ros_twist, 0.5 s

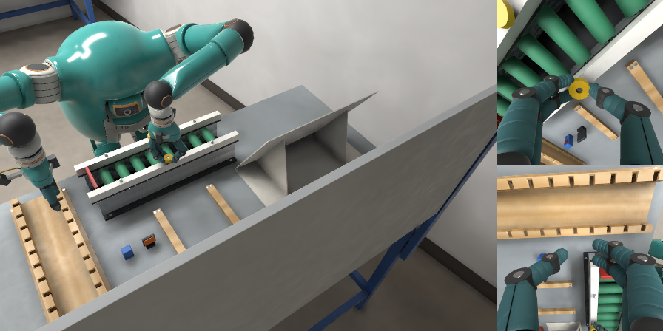R 481 -320 184, 1 0 -100, -100 -2 -1, 31, tips 0 -25 145, 12 24 146, -12 24 146. L 446 1 126, -1 0 -100, 72 69 -1, 17, tips 0 18 145, 12 -16 146, -12 -15 146. Base. Camera 1206 -263 984, -53 39 -75, 55 84 5

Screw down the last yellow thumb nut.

right_twist: {linear: {x: 0.000, y: 0.000, z: 0.000}, angular: {x: 0.00, y: 0.00, z: 0.00}}
right_gripper: {position: 0.032}
right_thumb: {thumb_x: 0.000, thumb_y: 0.000, thumb_z: 0.000}
right_index: {index_x: 0.000, index_y: 0.000, index_z: 0.000}
right_middle: {middle_x: 0.000, middle_y: 0.000, middle_z: 0.000}
left_twist: {linear: {x: 0.001, y: -0.001, z: 0.000}, angular: {x: -0.03, y: 0.01, z: -2.24}}
left_gripper: {position: 0.002}
left_thumb: {thumb_x: 0.000, thumb_y: -0.009, thumb_z: -0.004}
left_index: {index_x: 0.000, index_y: 0.006, index_z: -0.004}
left_middle: {middle_x: 0.000, middle_y: 0.006, middle_z: -0.003}
cmd_vel: {linear: {x: 0.000, y: 0.000}, angular: {z: 0.000}}
